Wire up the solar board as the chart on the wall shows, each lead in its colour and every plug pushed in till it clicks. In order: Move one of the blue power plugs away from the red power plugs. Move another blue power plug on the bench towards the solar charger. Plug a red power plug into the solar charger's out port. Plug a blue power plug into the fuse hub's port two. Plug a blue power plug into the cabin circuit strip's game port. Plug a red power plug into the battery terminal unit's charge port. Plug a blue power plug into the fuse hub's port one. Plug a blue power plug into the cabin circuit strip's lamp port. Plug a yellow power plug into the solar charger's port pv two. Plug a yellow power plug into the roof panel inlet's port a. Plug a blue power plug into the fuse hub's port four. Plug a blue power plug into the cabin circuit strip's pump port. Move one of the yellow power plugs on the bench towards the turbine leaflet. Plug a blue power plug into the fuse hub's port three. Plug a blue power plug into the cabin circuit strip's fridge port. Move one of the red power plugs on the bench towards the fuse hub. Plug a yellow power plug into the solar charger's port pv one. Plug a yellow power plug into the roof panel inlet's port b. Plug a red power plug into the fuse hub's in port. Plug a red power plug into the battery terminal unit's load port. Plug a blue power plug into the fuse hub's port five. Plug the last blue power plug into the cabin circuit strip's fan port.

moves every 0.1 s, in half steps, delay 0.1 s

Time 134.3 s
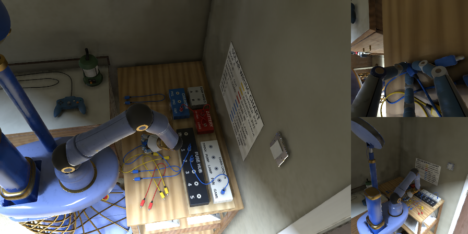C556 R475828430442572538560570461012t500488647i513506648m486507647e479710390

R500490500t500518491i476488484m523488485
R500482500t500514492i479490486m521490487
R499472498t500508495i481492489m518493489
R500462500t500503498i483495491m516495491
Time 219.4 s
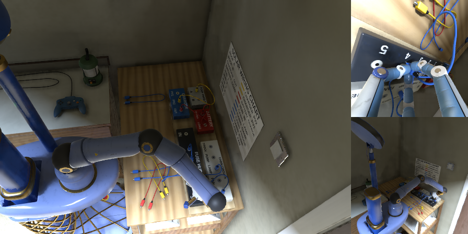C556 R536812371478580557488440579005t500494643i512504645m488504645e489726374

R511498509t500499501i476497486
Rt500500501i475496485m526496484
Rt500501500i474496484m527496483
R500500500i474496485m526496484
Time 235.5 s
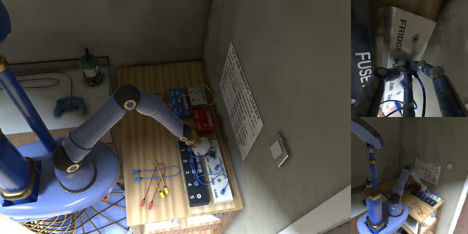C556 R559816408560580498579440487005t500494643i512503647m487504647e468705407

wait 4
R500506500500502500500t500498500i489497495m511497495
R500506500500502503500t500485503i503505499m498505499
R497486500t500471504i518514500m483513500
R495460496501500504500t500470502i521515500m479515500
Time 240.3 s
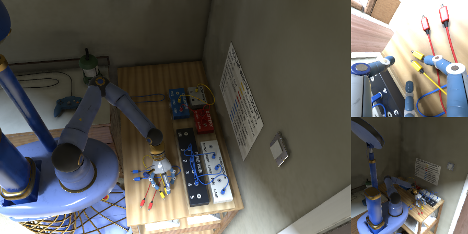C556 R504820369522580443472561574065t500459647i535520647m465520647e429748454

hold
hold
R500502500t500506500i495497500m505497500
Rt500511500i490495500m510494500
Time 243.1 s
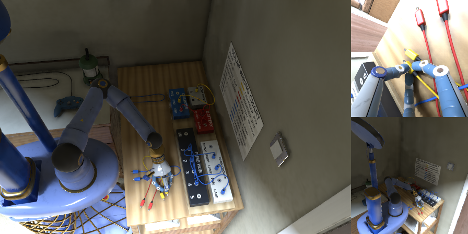C556 R504825369522579444471561574010t500491644i513506645m487507645e430751454

R502462499t500504498i492497496m508497497
R500458497i491497496m509496496
R500464500t500504498i490496495m510496495
R500484500t500504498i489496495m511495495
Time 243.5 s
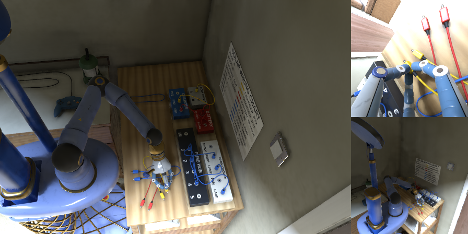C556 R504817369522580444471561574007t500493643i513505645m487506645e429746454

Rt500505498i488495494m512495494
Ri487495493m513495493
Rt500505497i486495492m514494492
Rt500506497i485494492m515494492
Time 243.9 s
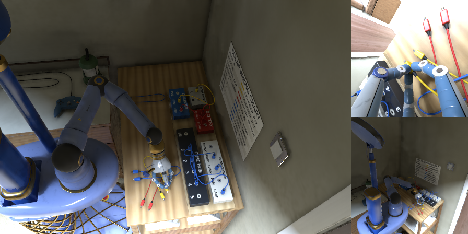C556 R504817369522579444471561574006t500494643i512505645m487505645e429746454

Rt500506496i484494491m516493491
Rt500507496i483493490m517493490
Ri482493489m518493489
Rt500507496i481492488m519492488
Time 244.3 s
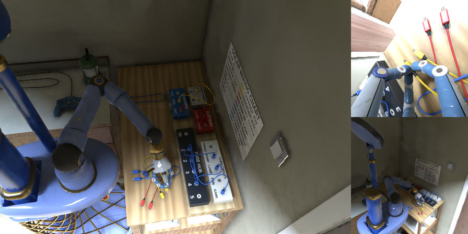C556 R504817369522579444471561574005t500495643i512505644m488505644e429747454

Rt500508495i480492487m520492487
Rt500509495i479492487m521491487
Ri478491486m522491486
Rt500509495
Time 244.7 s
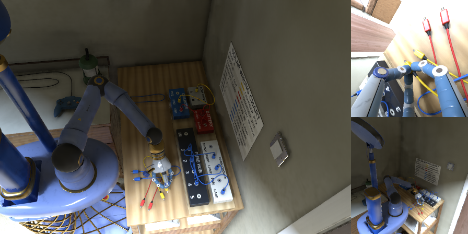C556 R504817369522579444471561574004t500495642i512505644m488505644e429747454

R500490503i477491485m522491485
R500470507
R502452523502494506500i477492485
R504444544504480517500m523491485
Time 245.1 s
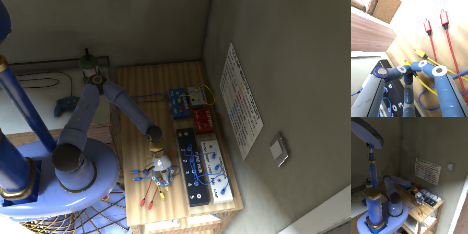C556 R504811372522580445469560574004t500495642i512505644m488505644e427743454

R504448561508468529500
R503460567510460535500t500508495m523492485
R500472566512454538500
R493480563515450536500
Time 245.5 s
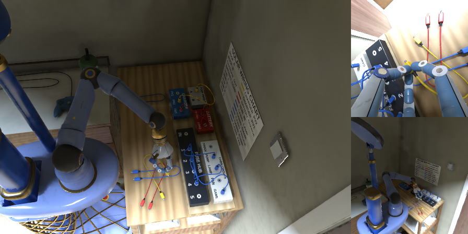C556 R504802386516588456436543563004t500496642i512505644m488505644e424728451

R487486558517448534500i476492485
R485490555518448532500t500507496e502438472
R485494552518448529500i476493485m524492485
R484496550520446528500
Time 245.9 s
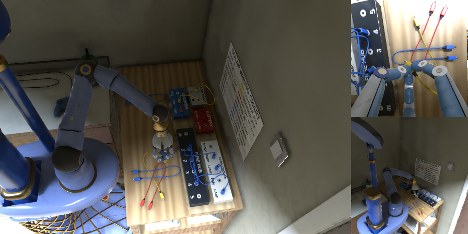C556 R501800399508596473408518535004t500496642i512505644m488505644e424714445

R482496547522446524500
R481496545524446520500
R481498545524444520500
R482500544524444517500m524493484
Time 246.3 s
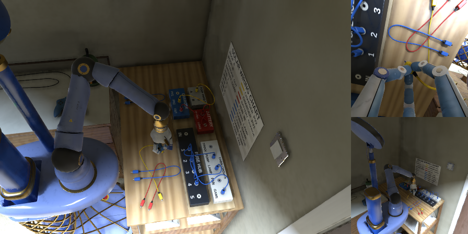C556 R496800410499600490400499495004t500496642i512505644m488505644e426702436

R481502543526444513500i475493484
R478504542528444512500t500506497
R479504539529446509500m525493484e521472461
R479506539529446506500e522478465
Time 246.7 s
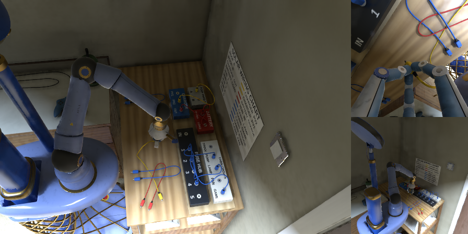C556 R492801420491599508412496453004t500496642i512505644m488505644e431694427

R477508541532444504500e525480465
R477508541533446501500t500505497
R477510541533446499500
R476514539535448497500
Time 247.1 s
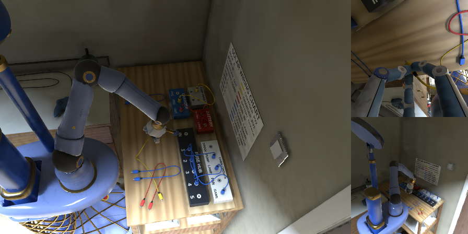C556 R486803430482595526439510422004t500496642i512505644m488505644e436691420

R473516538535448495500i474493483
R473518538537450491500m525493483
R472520540539450489500e531510495
R471522542540452487500t500504498e533518501
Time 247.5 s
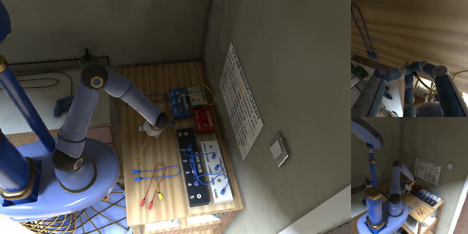C556 R480807439475587542474536410004t500496642i512505644m488505644e442691417

R470526544541454486500i474494483m526493483e533520501
R466530541540456484500
R464536545541456481500
R461544549544458479500
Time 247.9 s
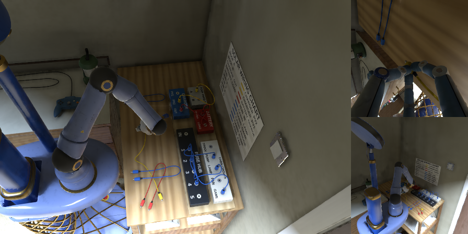C556 R473812448468577555505559420004t500496642i512505644m488505644e447695417

R465550547539466479500
R469554539528476485500t500503498
R476554529517486493500e525552531
R486548515508496497500i473494483
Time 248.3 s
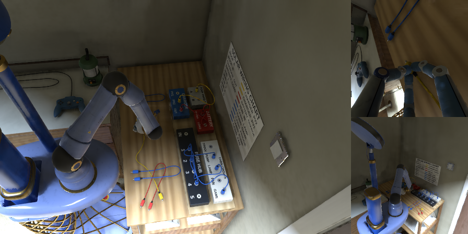C556 R466822458463567565531575441004t500496642i512505644m488505644e456704421

R492534506t500503499
R497516502
R500504500i474495483
hold
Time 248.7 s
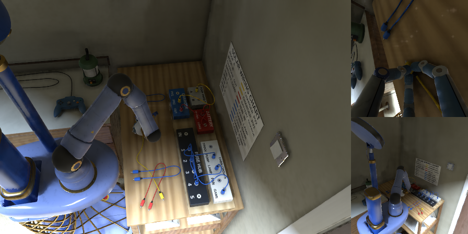C556 R465828460463566566532575443004t500496643i512505644m488505644e458711425

Ri473495483
Rt500501499i485495492m515495492
Rt500501500i498500500m502500500
Rt500499500i501500500m500501500
Rt500498500i501501500m499501500
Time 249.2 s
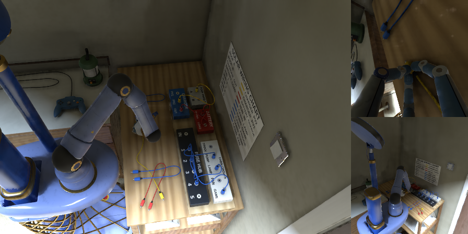C556 R465828459464566566532575442006t500495643i514505645m487506645e458711425

Rt500497500i501501499m499501499
Rt500497500i501502499m498501499
Rt500487502i507506501m492506501
Rt500482503i512509502m488508502
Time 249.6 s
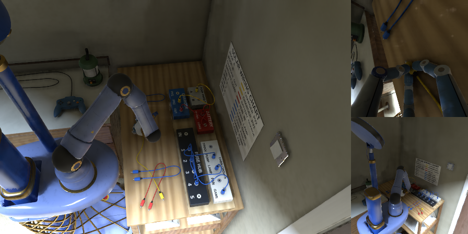C556 R465828459464566566532575442015t500489643i516508645m483508644e458711425

Rt500484503i509507502m491507502
Ri504503501m496504501
Rt500496501i503503501m497504501
Ri503504501
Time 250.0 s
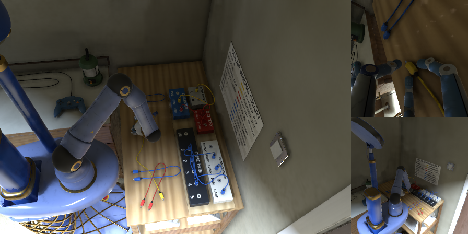C556 R465828459464566566532575443037t500473647i523512646m477512646e458711425

Rm497505501
R500500500t500499500i504504502m497505502
R500496500493500497500i504505502m496505502
R498492501481500491500m496505502
R498490501472500485500i503504501m497505501
R497490502468500483500
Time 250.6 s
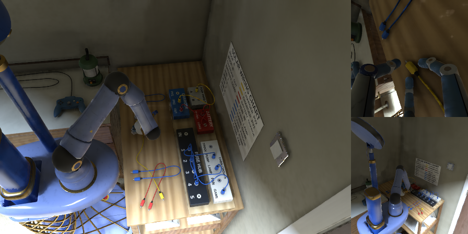C556 R465827459465571562534571438042t500472647i526514647m474515647e455708426

R498488504467500481500i499499500m501499500
R498486504467498481500i498498499m503497499
R498482504467498481500i497497499
R500478503469500480500m502498499
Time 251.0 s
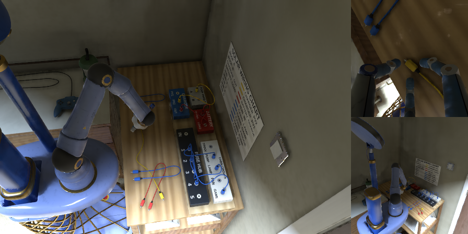C556 R464825459477589540543546423042t500472647i526515647m475516647e437698427

R500472503473500482500i499499500
R500466503479500488500
R500460503485500493500
R498458501
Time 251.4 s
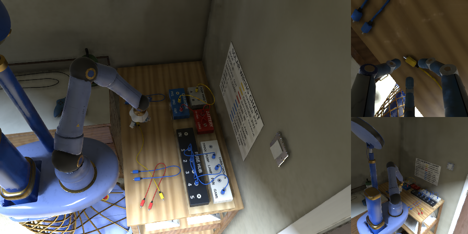C556 R465819459486596525547529416040t500472647i524514647m476515646e428694427

R500466500e477486492
Re487496499
hold
R500500500
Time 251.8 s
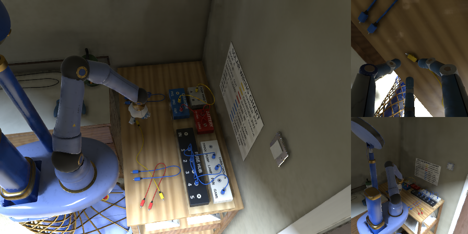C556 R465813459487597522547526416040t500472647i524514647m476514646e423691426

hold
R500494493498506501500t500495500i504503500m496502500
R501482477496516505500t500489500i509505500m491505500
R502474464494528509500t500489500i510506500m490505500
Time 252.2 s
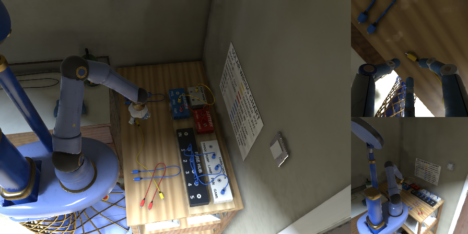C556 R465812458487597522544525414045t500469647i526515647m474515646e422691425

R504476458489544515500
R503482456487556519500t500497500m496502500
R504486460485560520500
R504490460485558520500
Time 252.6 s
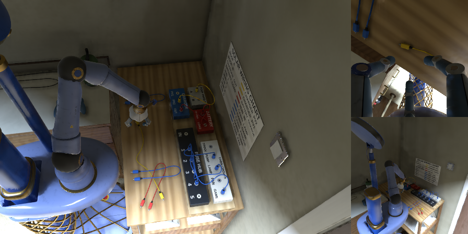C556 R465807449483597520508521403064t500460647i535520647m465520646e421688422

R503492463484558519500e501508512
R505494465482558520500e499512516
R504496468481558518500e502514516
R504496468481558518500e503512515
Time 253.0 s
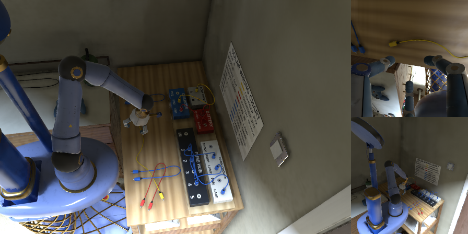C556 R466805441477596517463507408065t500460647i535520647m465520646e422689423

R502498469481558518500
R504498470478558518500
R504500470477558516500
R502500472477556516500
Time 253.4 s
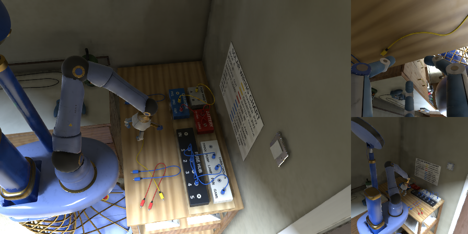C556 R467805434471595514426488433065t500460647i535520647m465520646e423692426

R501500470477556516500e508522521
R502500472476556515500e507524524
R503500473476556515500e509526523
R503502473476556515500
